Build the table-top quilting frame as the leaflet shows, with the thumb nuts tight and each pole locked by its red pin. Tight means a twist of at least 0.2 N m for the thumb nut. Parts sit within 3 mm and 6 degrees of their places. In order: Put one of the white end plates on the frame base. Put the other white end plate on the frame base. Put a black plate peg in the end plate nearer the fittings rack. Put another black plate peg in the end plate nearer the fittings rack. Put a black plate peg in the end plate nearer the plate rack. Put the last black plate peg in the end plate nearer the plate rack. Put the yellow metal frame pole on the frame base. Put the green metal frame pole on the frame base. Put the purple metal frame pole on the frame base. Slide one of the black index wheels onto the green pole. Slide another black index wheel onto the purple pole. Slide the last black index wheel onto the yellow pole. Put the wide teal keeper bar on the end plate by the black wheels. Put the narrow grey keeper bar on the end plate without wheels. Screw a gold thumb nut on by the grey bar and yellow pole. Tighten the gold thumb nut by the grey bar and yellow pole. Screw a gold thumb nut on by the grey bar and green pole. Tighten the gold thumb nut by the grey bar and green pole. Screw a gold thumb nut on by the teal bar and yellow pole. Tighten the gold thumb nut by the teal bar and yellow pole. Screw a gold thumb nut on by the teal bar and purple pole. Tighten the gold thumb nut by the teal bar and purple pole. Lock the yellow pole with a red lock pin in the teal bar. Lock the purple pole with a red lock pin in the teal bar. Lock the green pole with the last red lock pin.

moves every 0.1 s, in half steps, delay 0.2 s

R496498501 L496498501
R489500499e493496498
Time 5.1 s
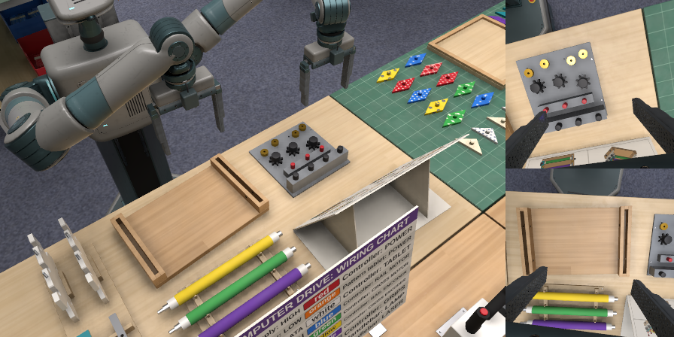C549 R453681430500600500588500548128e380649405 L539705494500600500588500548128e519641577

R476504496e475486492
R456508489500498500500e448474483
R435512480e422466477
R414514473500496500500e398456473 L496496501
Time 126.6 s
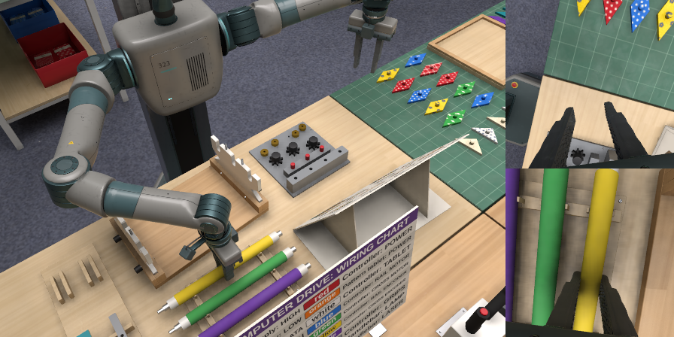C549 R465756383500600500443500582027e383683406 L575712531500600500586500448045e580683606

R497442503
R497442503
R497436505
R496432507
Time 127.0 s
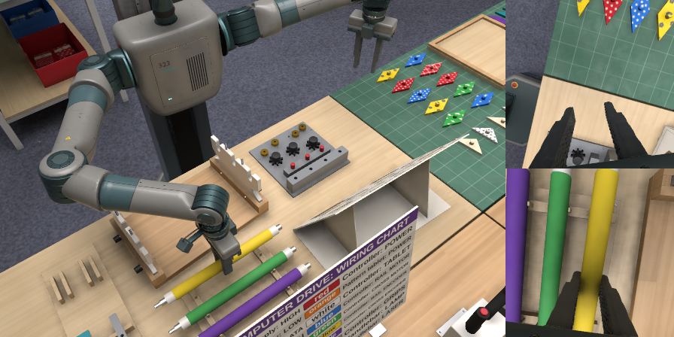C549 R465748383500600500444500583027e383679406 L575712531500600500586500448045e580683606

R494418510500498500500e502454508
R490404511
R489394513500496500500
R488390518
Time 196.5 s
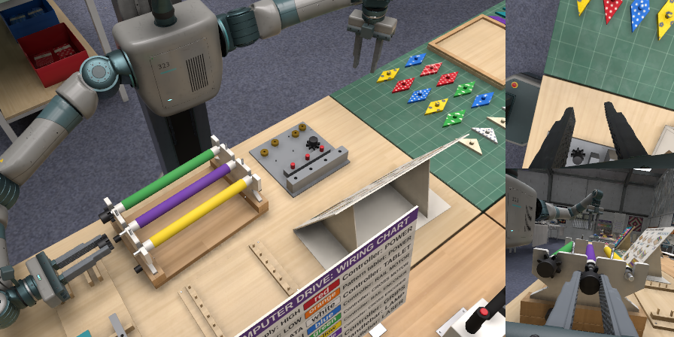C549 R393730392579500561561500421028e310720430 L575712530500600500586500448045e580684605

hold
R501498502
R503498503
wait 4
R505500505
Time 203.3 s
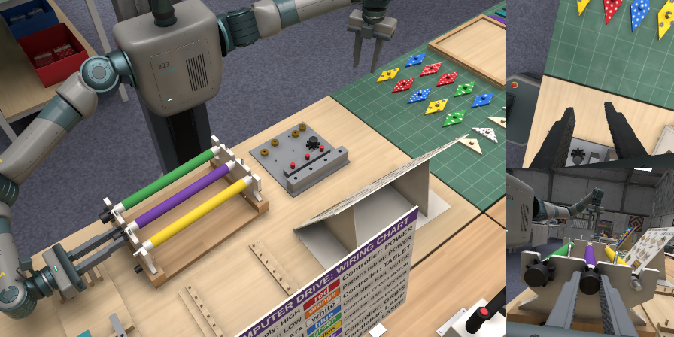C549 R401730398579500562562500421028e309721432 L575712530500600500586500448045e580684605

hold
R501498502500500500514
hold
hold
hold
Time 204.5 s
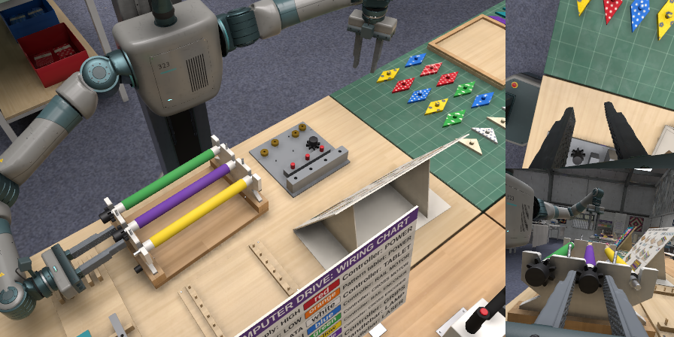C549 R400730397579500562562500421042e309721431 L575712530500600500586500448045e580684605

R462472473499500502500
R470460479494500508500
R482448486488502516500
R498440501482502525500
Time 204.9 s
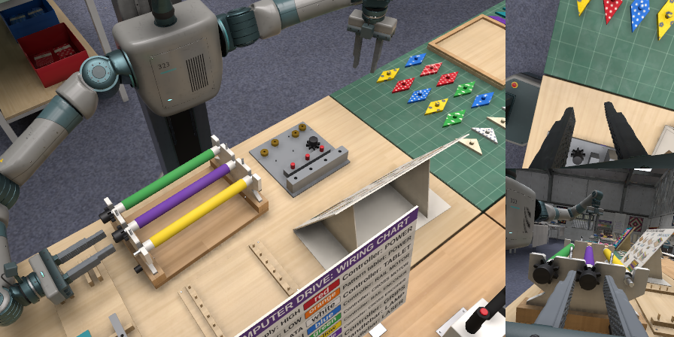C549 R394727392579500562562500421042e311720430 L575712530500600500586500448045e580684605

R511436510479504532500
R517436518477504537500e480436503
R520440522477504537500
R527446526477504537500
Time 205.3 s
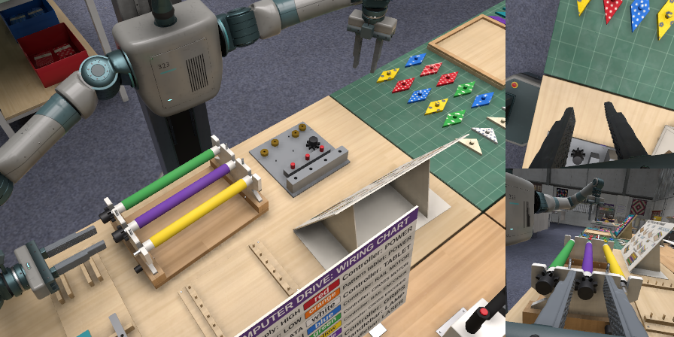C549 R393719391578515560561501421042e309713430 L575712530500600500586500448045e580684605

R537456532476504535500
R552470542476504535500
R566482555477504533500
R577490567477504533500
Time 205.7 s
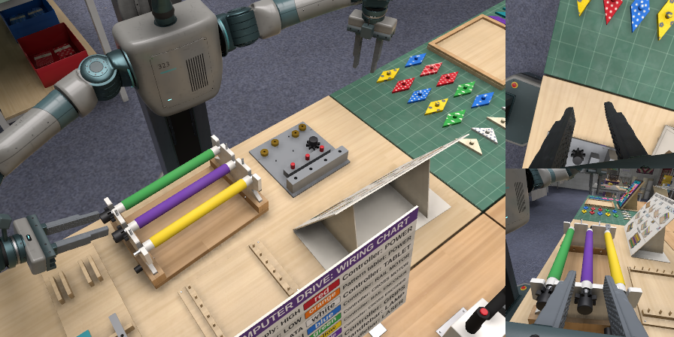C549 R398710395574539555559503419042e307704430 L575712530500600500586500448045e580683606

R583492572479504532503
R585494571479504530500
R586496569479504530495e552472462
R588494568479504530500
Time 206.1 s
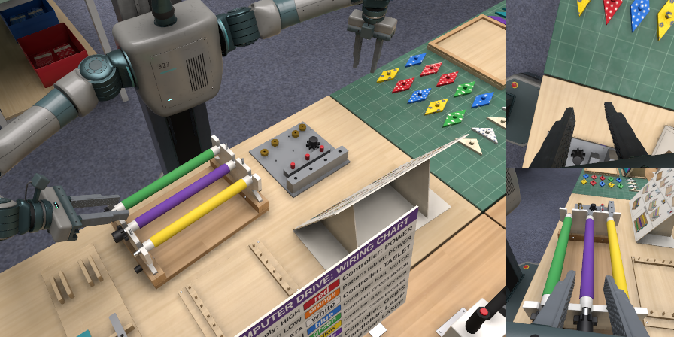C549 R409708405565560547556504417045e309699428 L575712530500600500586500448045e580683605

R587492566479504532500
R587492566479502532500
R587492564477502533500e610450445
R587494564477502533500
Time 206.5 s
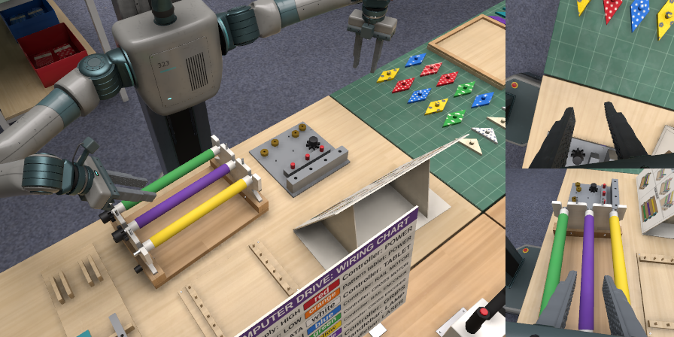C549 R424707416553576538554504416040e319694421 L575712530500600500586500448045e580683606

R585492567477504531500
R584490569479504530503
R583490572479504530500
R582490570481504530495
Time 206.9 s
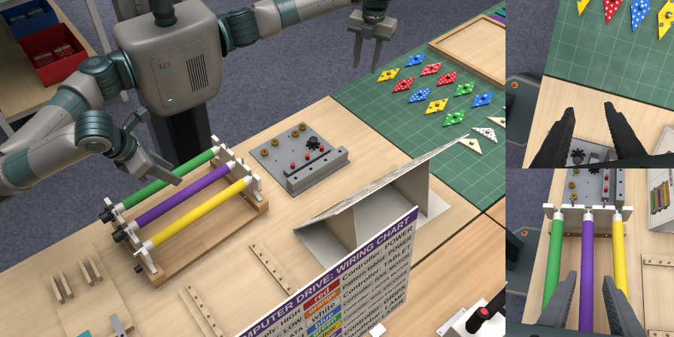C549 R439706427538589526552503415040e338686412 L575712530500600500586500448045e580684606

R584492569484502525500e650428490
R586496569488502518500
R585502567491502513500
R587506566492502508500
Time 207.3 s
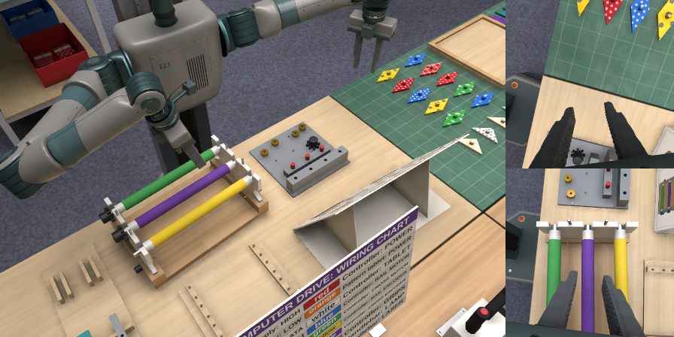C549 R453705438522596515549502413038e363674408 L575712531500600500586500448045e580683606

R589508566494500508500
R592508569495500505500
R594506569495500505500
R593506571495500505500
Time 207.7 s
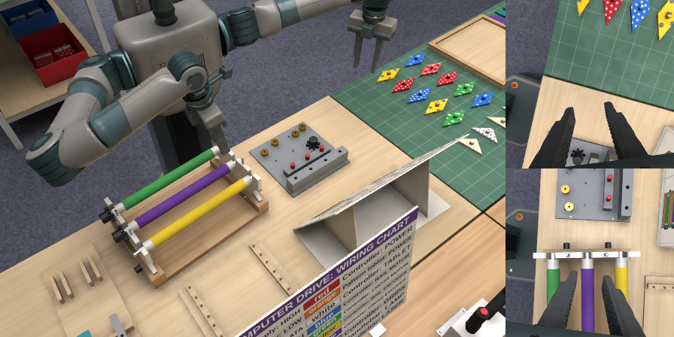C549 R468706449515598510549502413038e385666409 L575712531500600500586500448045e580683606

R591504571495500505500
R591506571495502505500
R591508571495502505500e616476557
R591508571495500505500
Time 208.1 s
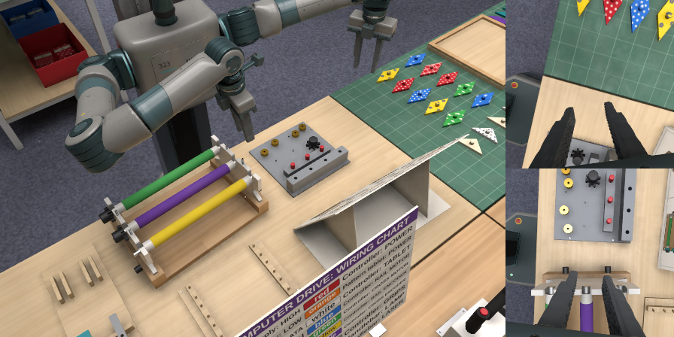C549 R484707461511599508549501413038e406662415 L575712531500600500586500448045e580683606

R590508570495500505500
R590506570495500505500
R590508570495502505500
R590508570495502505500
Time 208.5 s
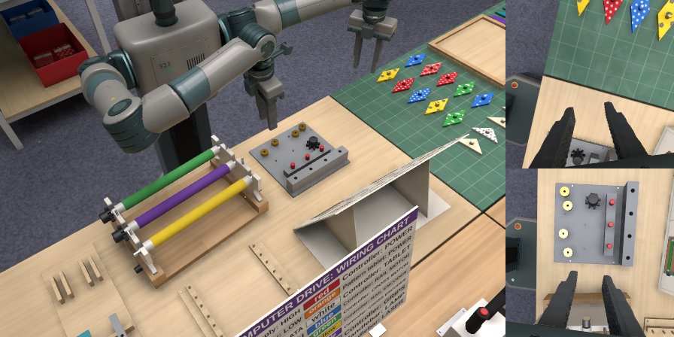C549 R500708472507600505548501412038e425658425 L575712531500600500586500448045e580683605

R590508568495500505500
R586518560495500505500
R580534552495500503500
R564560539
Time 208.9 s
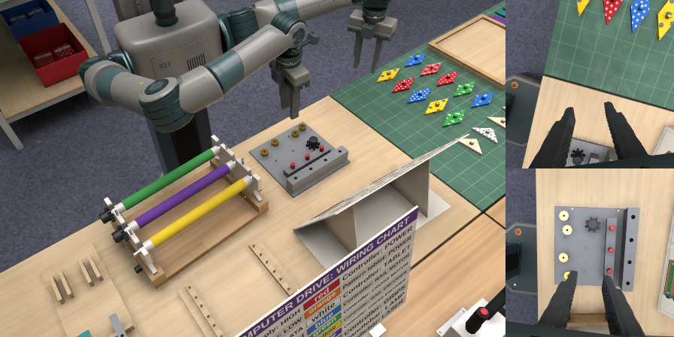C549 R515710484502600502547501412038e442657438 L575712531500600500586500448045e580683605

R549582531
R539596523
R534596518
R526590514
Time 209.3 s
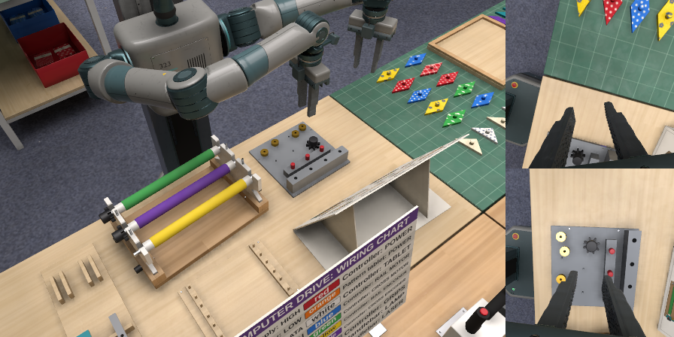C549 R527719491499600500547500412038e454661449 L575712531500600500586500448045e580683605

R520580511
R510570508
R503560503
R501548502
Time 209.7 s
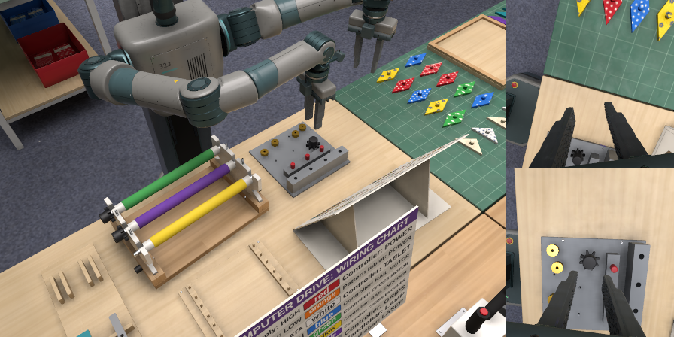C549 R533734494500600500547500412038e459670451 L575712531500600500586500448045e580683605

R498534501500500500500
R499520502
hold
hold
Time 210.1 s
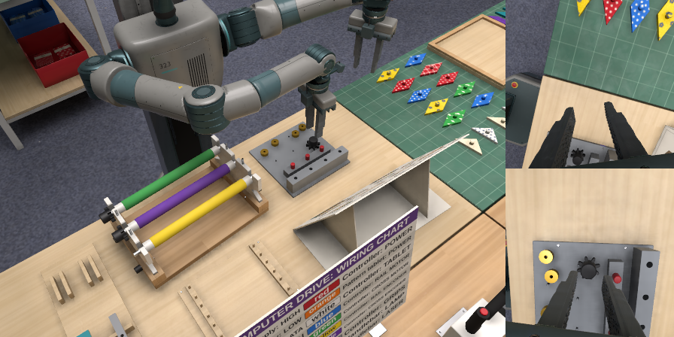C549 R534743494500600500547500412038e460675451 L575712531500600500586500448045e580683605

hold
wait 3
R496498499
hold
hold
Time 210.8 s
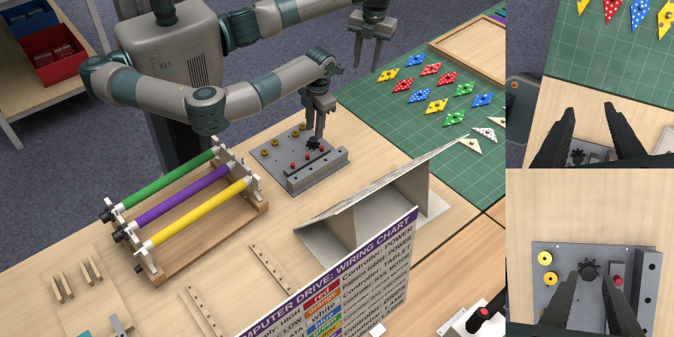C549 R534745494500600500547500412038e460676451 L575712531500600500586500448045e580683605

R496498499
hold
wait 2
R497508503
R497520505
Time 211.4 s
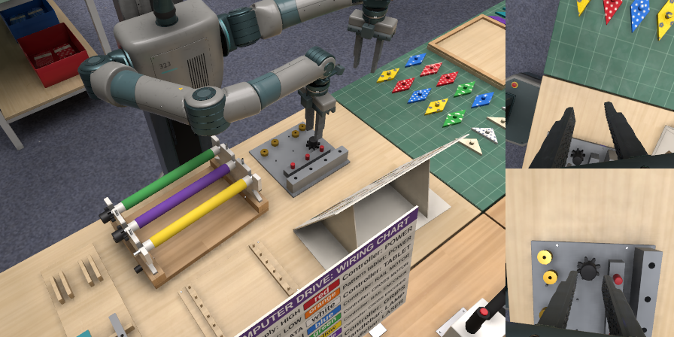C549 R533745494500600500547500412038e460676451 L575712531500600500586500448045e580683605

R495530505
R495534503
R496532501
R496530501
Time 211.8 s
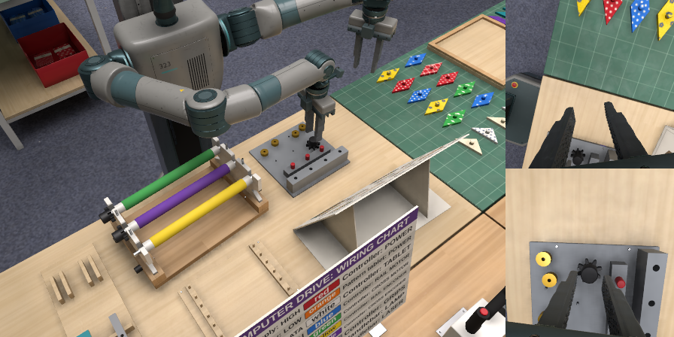C549 R533748495500600500547500412038e460677450 L575712531500600500586500448045e580683605

R499526502
R499524502
R499522502
R498520501
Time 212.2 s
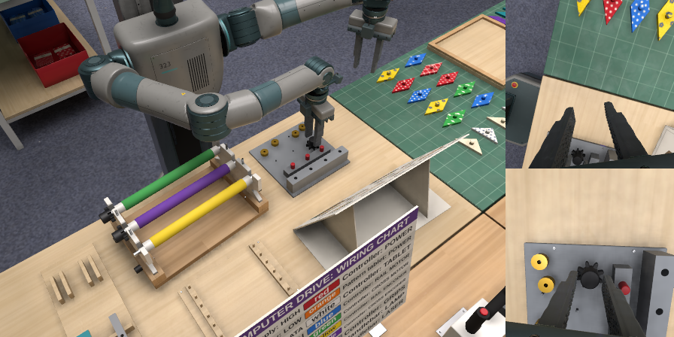C549 R533753495500600500547500412038e460680450 L575712531500600500586500448045e580683605

R498514501
hold
hold
R498500501500500500462
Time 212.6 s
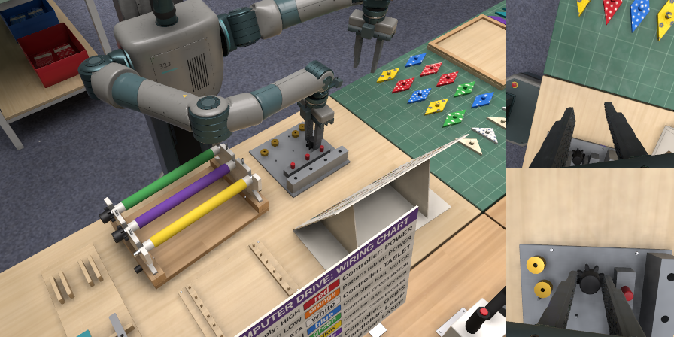C549 R533757495500600500547500412038e461683450 L575712531500600500586500448045e580683605

hold
hold
hold
hold
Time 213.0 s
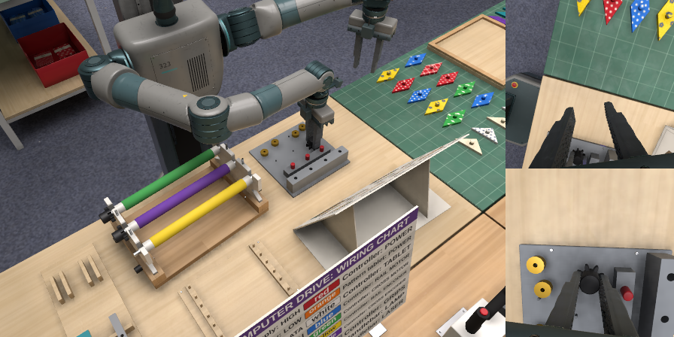C549 R533757495500600500547500412028e461683450 L575712531500600500586500448045e580683605

hold
R498488501
R498476501
R496464501
R494458502
R494452500
R493444498
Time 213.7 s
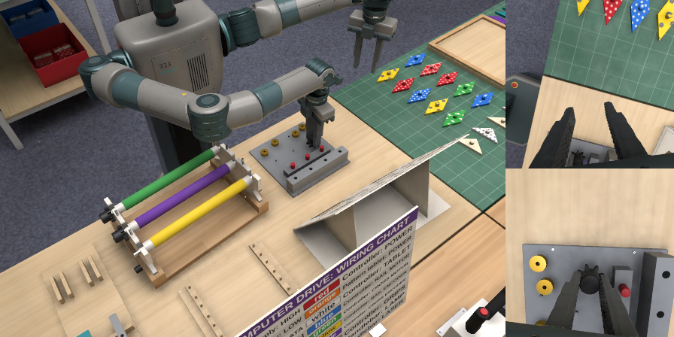C549 R533753495500600500547500412028e461681450 L575712531500600500586500448045e580683605

R491428496
R489412497
R484396496
R483388496
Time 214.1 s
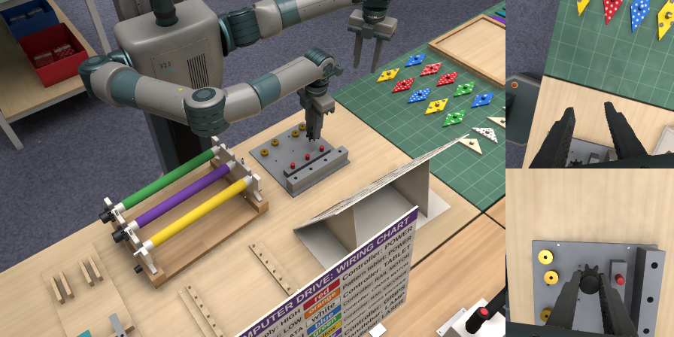C549 R533744494500600500547500412028e460676450 L575712531500600500586500448045e580683605

R480384493
R477382490
R477382490
R472388487e475428507
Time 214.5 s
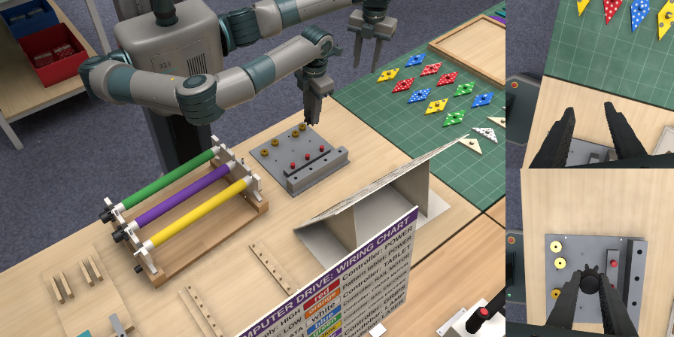C549 R530725493500600500547500412028e457666450 L575712531500600500586500448045e580683605

R460412475501500498500e458430488
R445438456
R429466440505500495500
R417482427505500495500
